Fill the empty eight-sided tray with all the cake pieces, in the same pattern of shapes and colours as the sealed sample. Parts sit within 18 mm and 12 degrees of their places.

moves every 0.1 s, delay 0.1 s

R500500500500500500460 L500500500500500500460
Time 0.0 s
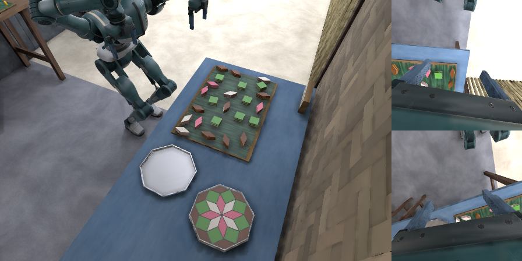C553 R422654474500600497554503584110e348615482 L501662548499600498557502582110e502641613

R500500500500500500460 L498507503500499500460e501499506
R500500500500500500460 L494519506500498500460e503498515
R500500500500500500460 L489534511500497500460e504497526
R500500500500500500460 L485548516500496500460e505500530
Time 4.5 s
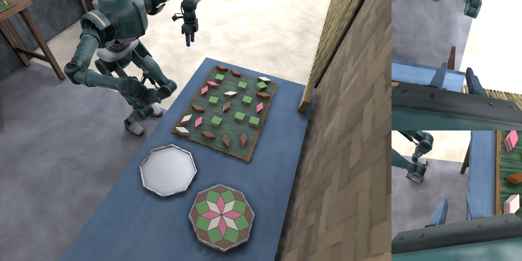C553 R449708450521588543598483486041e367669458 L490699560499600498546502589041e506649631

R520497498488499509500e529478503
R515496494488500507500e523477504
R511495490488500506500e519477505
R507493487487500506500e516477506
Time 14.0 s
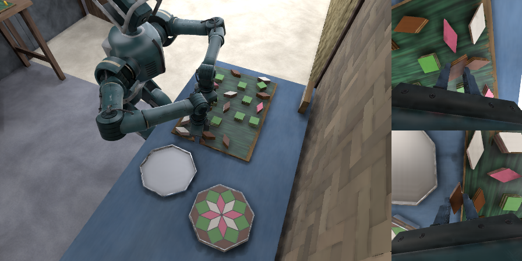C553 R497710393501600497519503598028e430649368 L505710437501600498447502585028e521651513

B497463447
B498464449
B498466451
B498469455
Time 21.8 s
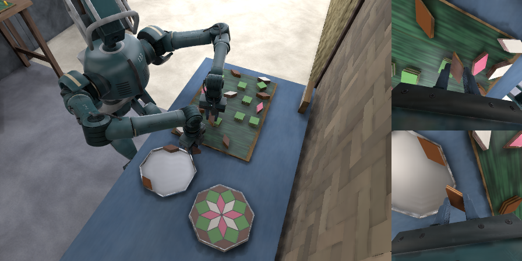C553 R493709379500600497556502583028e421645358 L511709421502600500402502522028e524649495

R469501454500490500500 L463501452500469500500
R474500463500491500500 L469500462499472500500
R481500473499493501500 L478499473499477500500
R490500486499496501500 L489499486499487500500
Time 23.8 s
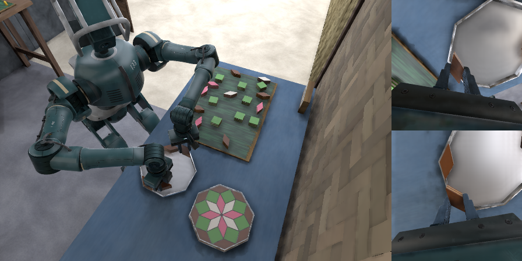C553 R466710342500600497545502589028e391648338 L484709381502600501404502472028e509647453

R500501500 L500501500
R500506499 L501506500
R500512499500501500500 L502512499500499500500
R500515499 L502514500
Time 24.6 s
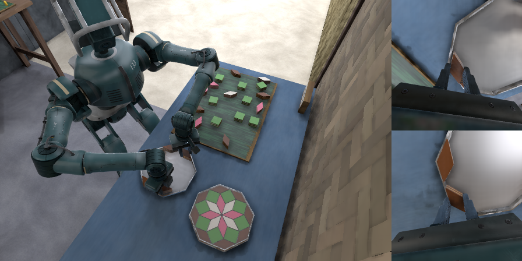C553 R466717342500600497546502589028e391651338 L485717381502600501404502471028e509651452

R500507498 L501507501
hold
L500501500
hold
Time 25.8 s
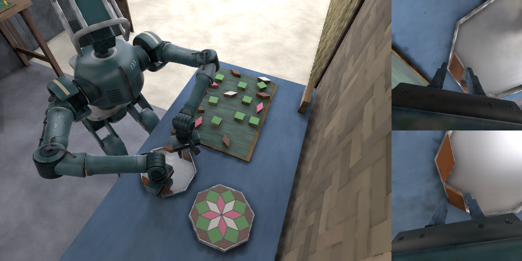C553 R466720341500600497546503589041e391653337 L485719381502600501404502471041e510653453

R501482499500506500500 L509483507500497500500
R502483497500511500500 L518484515500494500500
R504488496500516500500 L529489525500492500500
R504494495500519500500 L537493532500491500500
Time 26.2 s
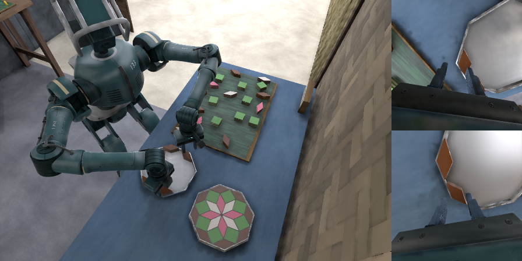C553 R466713340500600497555502583041e391650338 L490713385503600501406503466041e512649457

R505498493500520500500 L542497537501490500500
R505499493500520500500e506495503 L543499539501490500500
R505500493500520500500 L543500539500490500500
R505500493499520500500 L544500539500490500500e510501542
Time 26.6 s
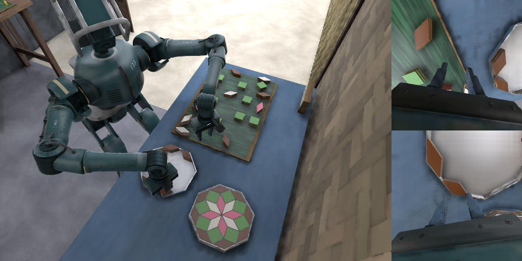C553 R468712338499600498577502564041e393649339 L508711401502600501412503453041e519649474

R505501493500519500500 L544500538501490500500e507501540
R505500493500519500500 L543500538501490500500e505503538
R505500493500520500500 L542500537500490500500e503504536
R505500494500520500500 L540500535500490500500
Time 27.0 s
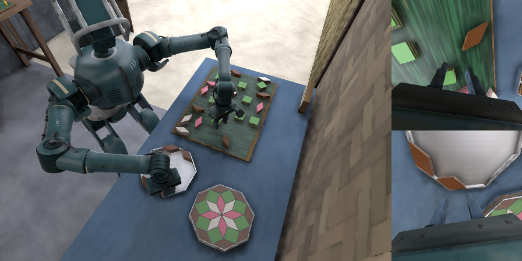C553 R470712335498600498592503540041e395648340 L526711417502600502420502440041e523650491

R504500495500517500500 L532500529500491500500
R502500496500514500500 L523500521501493500500
R501500498500508500500 L512500511501496500500
hold
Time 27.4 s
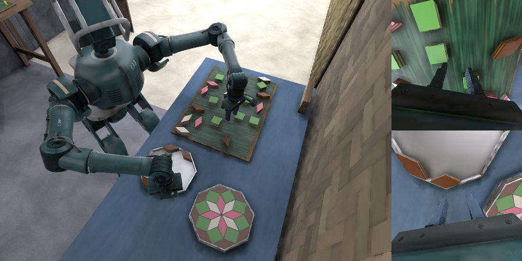C553 R471712333498600498599503517041e397648340 L538711428501600502427502431041e523652502

L501500500
hold
B500501501
B500504508
B499510522
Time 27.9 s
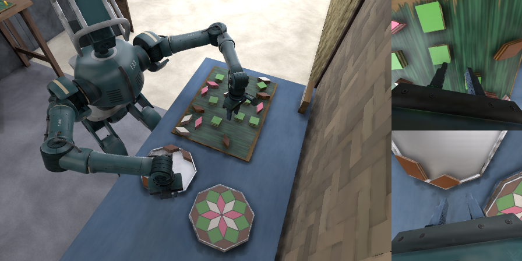C553 R472712333498600498599503517041e398648341 L539711429501600502428502431041e523652503

B498518538
B498525551
B497530561
L500500500 B496533568
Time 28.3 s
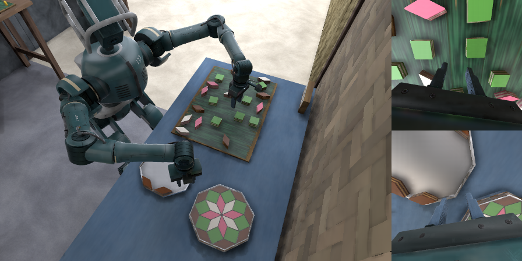C553 R491712349498600498596503528041e413648346 L547711452501600502436503423041e522652520

B496534571
B496533568
B497529562
B497524552
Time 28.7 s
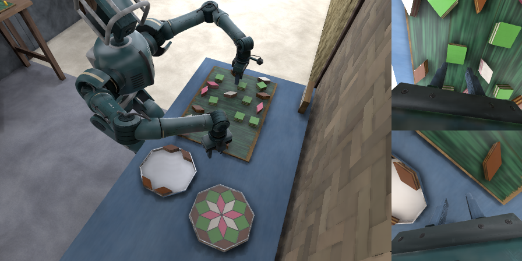C553 R520712382498600498588503547041e444648363 L554711493500600502453502412041e516652555

B498518540
B499512524
hold
hold
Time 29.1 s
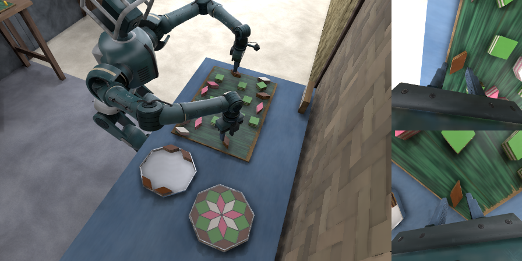C553 R531712400498600497583503556041e460648376 L554711515500600502462502407041e508652575

hold
hold
hold
R500506499 L500507499
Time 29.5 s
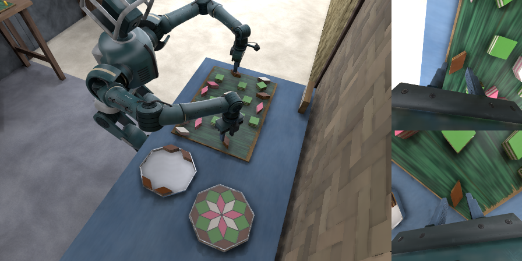C553 R531712399498600497583503555041e460648376 L554711514500600502462502408041e508652575

R500513499 L501513499500501500500
R501517499 L501517500
R501516500 L500515500
R500510500 L499510500
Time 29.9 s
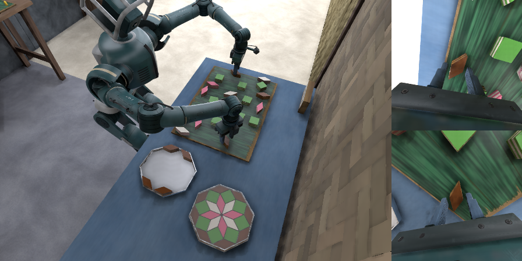C553 R531717399498600497583503556041e461650376 L554716514500600503461502408041e509654575

L500504500
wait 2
R500500500
hold
R500500500500501500483 L500500500500500500483
hold
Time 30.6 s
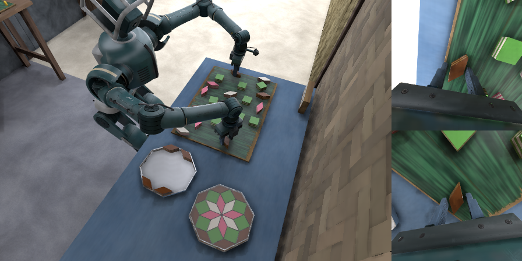C553 R531719399498600497583503555041e461651376 L554718514500600502461502408041e509655575

hold
hold
hold
hold
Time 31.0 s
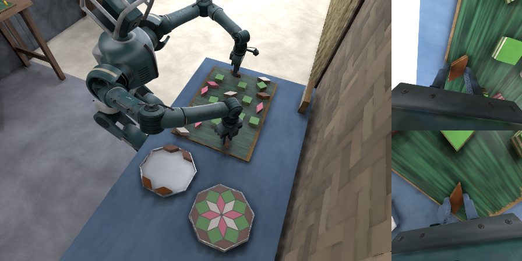C553 R531719399498600498584503555028e461651376 L554718514500600502461502408031e509655575

R500500500500500500494
hold
R500496500 L500496500500500500494
R500490500 L500490500
R500484500 L500484500
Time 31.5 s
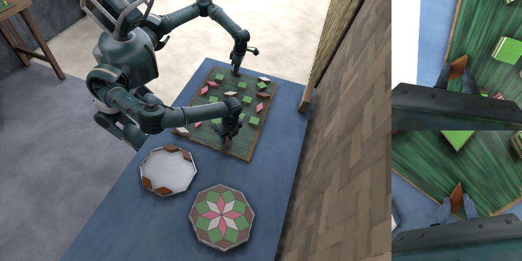C553 R531718399498600497584503555028e461651376 L554717514500600503461502408028e509655575

R500481500 L500482500
R497483505500497500500 L499483494
R493488514500494500500 L499487483500502499500
R487493526500490500500 L498492468500504499500
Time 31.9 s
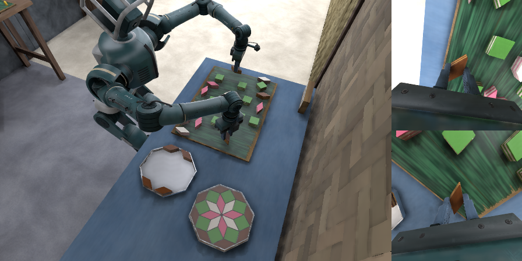C553 R530711401499600497582502557028e460648376 L554710512500600502461502408028e509652575

R482497537500488500500 L497497454500505500500
R479499544500486500500e500491504 L496500444500505500500e515494456
R478500547500486500500e503491507 L496500440500505500500
R477500548500486501500e505492509 L496499440499505500500
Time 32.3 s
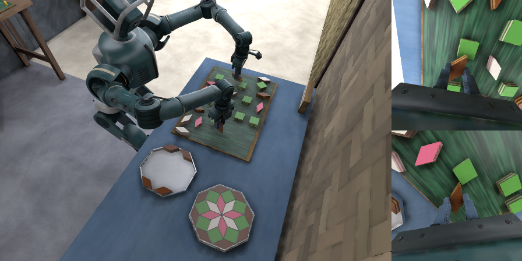C553 R523709416500600497571503571028e460645377 L552709492501600503455503411028e514650561

R477500548500486501500 L496500441499505500500
R480500542501487500500 L496501449500505499500
R484501532501489500500 L496501460500505499500
R490501520501492500500 L497500475
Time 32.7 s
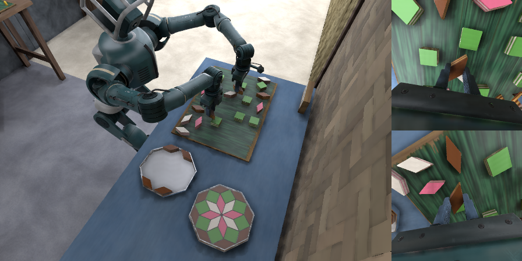C553 R514710435500600497556502583028e462642381 L551709469501600503448503415028e518650540

R496500509 L499500490499501500500
R499500502500499500500
L500500500
R500500500
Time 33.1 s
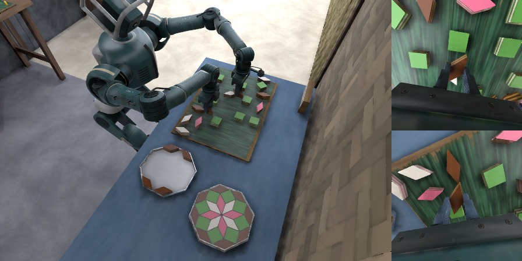C553 R512710438500600497551502586028e464642382 L550709465501600502447502415028e518650535

B500499497
B500497489
B500495476
B501493464
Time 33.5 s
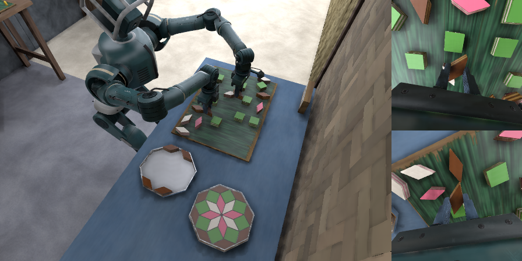C553 R511710436500600497553503585028e462642381 L550709462501600502445502416028e518650533

B501491452
B501488443
B500487434
B500485428
